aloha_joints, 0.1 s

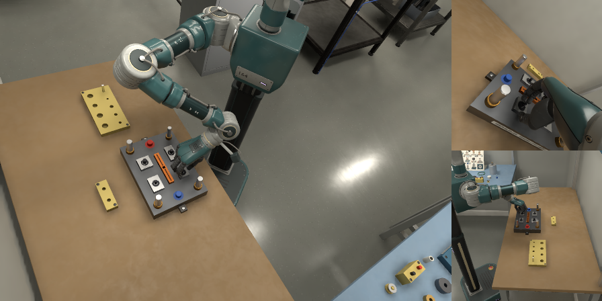R joints 94 20 -120 125 53 -104 145, 426 -65 64, 7 -14 -99, 80 -58 14, 24, tips 15 27 124, 24 66 125, 6 66 125, -10 41 66, -22 39 59. Torso joints 733. Base. Camera 934 80 980, -58 -4 -81, -37 91 21
[1.639, 0.352, -2.100, 2.190, 0.917, -1.820, 2.528, 0.25, 0.015, 0.027, 0.124, 0.024, 0.066, 0.125, 0.006, 0.066, 0.125, -0.010, 0.041, 0.066, -0.022, 0.039, 0.059, 0.733, 0.000, 0.000, 0.000]

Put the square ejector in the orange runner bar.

[1.650, 0.357, -2.090, 2.198, 0.928, -1.824, 2.521, 0.24, 0.015, 0.027, 0.124, 0.024, 0.065, 0.125, 0.006, 0.066, 0.125, -0.010, 0.041, 0.065, -0.021, 0.039, 0.059, 0.733, 0.000, 0.000, 0.000]
